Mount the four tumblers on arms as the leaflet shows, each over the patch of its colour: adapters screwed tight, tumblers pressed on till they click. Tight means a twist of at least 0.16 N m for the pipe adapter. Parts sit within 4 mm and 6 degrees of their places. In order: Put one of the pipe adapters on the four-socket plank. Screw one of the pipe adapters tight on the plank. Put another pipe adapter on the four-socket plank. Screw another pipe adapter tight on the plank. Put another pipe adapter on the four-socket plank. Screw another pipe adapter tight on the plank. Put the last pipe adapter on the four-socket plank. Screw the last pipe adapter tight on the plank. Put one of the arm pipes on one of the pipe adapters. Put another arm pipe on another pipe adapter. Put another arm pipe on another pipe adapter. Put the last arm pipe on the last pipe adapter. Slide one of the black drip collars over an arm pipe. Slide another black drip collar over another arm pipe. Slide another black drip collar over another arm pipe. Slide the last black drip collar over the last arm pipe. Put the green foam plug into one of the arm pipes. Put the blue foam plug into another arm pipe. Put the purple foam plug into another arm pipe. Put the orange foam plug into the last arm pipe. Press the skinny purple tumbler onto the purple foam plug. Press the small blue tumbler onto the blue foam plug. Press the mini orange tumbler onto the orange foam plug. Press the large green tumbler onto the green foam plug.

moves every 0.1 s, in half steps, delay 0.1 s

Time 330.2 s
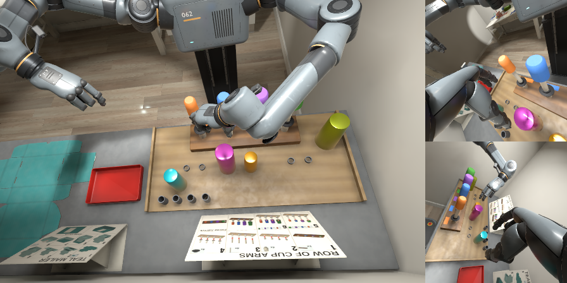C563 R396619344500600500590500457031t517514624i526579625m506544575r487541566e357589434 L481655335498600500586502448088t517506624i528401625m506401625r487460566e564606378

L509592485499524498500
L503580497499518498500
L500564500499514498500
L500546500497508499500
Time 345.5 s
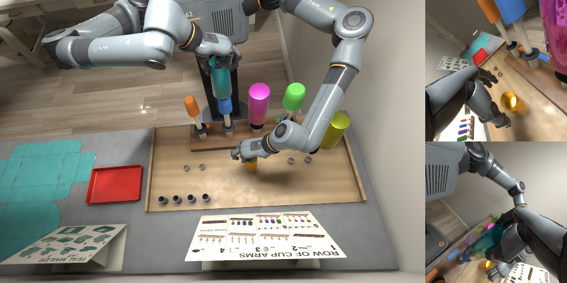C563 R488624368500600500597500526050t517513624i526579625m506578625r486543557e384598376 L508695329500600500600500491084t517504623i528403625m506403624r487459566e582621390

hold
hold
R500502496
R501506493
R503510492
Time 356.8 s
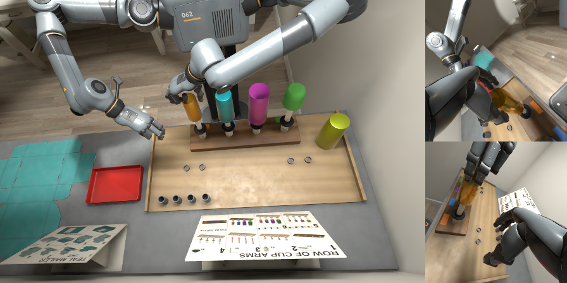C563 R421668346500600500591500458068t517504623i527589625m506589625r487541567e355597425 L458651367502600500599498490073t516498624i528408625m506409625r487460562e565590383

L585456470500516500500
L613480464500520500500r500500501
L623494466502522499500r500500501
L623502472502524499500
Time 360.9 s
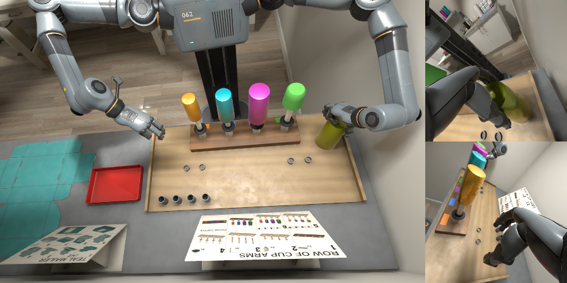C563 R421668346500600500591500458068t517504623i527589625m506589625r487541567e355597425 L590696357500600500542500409088t516506624i528401625m506401625r487460567e598615411

Lt500489500i499511500m500512500
Lt500489500i499510500m500512500
Li499511500m500512500
Lt500495500i500501500m500501500
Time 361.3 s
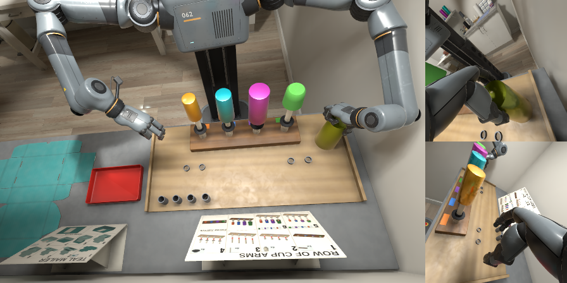C563 R421668346500600500591500458068t517504623i527589625m506589625r487541567e355597425 L590696357500600500542500409068t517496624i527411625m506412625r487460567e598615411

Lt501482500i500506500m500505499r500500498
Lt502469497i499511500m500511498r500500497
Lt502466496i499515499m500514497r500500497
Lt502466495i499517499m500516497r500500497
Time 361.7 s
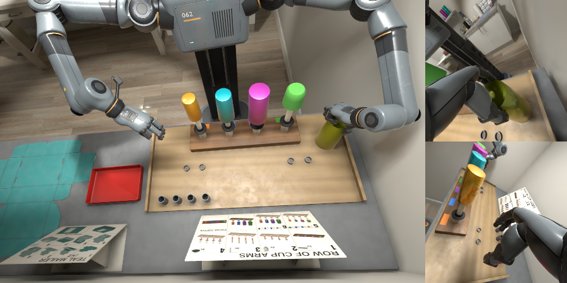C563 R421668346500600500591500458068t517504623i527589625m506589625r487541567e355597425 L590696357500600500542500409065t517494624i527412625m506413625r487460565e598615411

L501496502r500500497
L499480503t503467495m500516497r500500497
L498460501500498500500r500500497
L491436500500488500500
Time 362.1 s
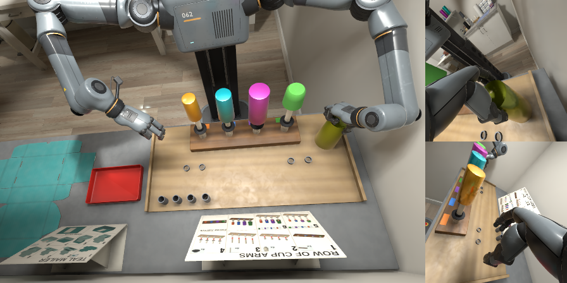C563 R421668346500600500591500458068t517504623i527589625m506589625r487541567e355597425 L590695357500600500542500409064t516494624i527412625m506413624r487460561e598615411

L482418499500478500500t504467495r500499497
L469402498500468500500
L458396499501458502500
L454390498501452502500r500499499
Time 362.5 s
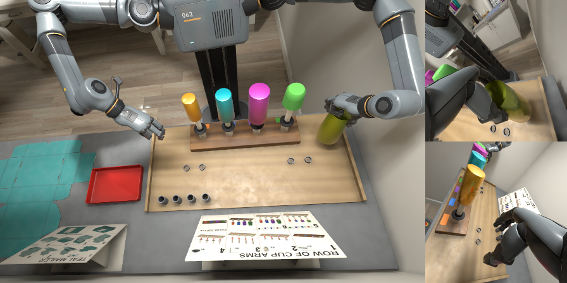C563 R421668346500600500591500458068t517504623i527589625m506589625r487541567e355597425 L586679357500600500555500416064t516494624i527412625m506414624r487459558e600609416

L454390498501448502500
L455388498501446502500
L457388497501444502500
L464386498499442503500
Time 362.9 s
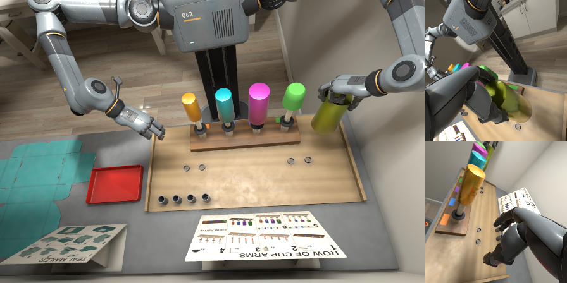C563 R421668346500600500591500458068t517504623i527589625m506589625r487541567e355597425 L576655356500600500582500443064t517494624i527412625m506414624r487458557e601602423

L473384499499440503500
L483382501501440502500
L489380505501440502500
L485380511499440503500
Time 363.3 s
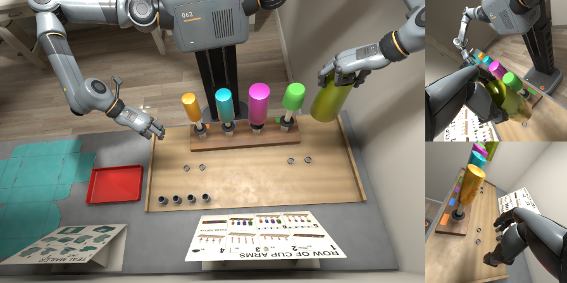C563 R421668346500600500591500458068t517504623i527589625m506589625r487541567e355597425 L570631355501600500599499483064t517494624i527412625m506414624r487458557e601597432

L473390518499442503500
L447412534501446502500
L425440548501450502500
L416472552501456502500
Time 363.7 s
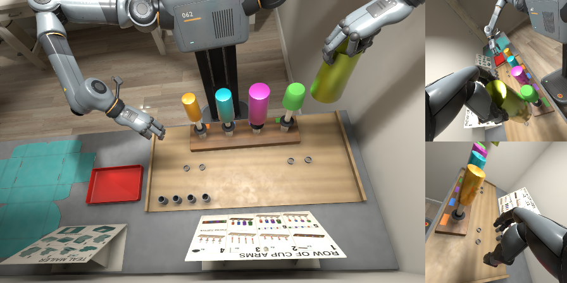C563 R421668346500600500591500458068t517504623i527589625m506589625r487541567e355597425 L564608359500600500597500526064t517494624i527412625m506414624r487458557e601593441

L423502549501462502500
L449530533501470502500
L475548517501478502500e497508543
L492546506501488502500
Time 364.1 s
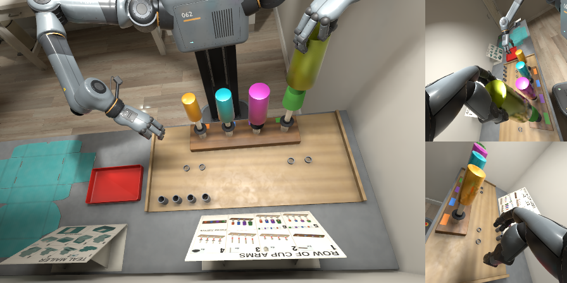C563 R421668346500600500591500458068t517504623i527589625m506589625r487541567e355597425 L548607369500600500585500553064t517493624i527412625m506414624r487458557e600592454

L498532501
L500518500500498500500
L500504500
hold
